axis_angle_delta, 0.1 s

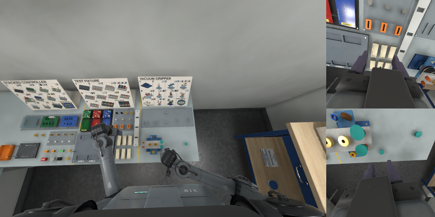R 143 -30 158, 0 0 -100, 13 -99 0, 39. L 299 348 155, 0 0 -100, 0 -100 0, 71. Base. Camera 212 -2 980, 31 -1 -95, -3 -100 0

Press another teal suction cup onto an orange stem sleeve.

right position: -0.8 -0.5 -5.0; rotation: 0.00 0.00 1.00 4.0
left position: 0.0 0.0 0.0; rotation: 0.91 -0.42 -0.04 0.1
base: 0.0 0.0 0.0
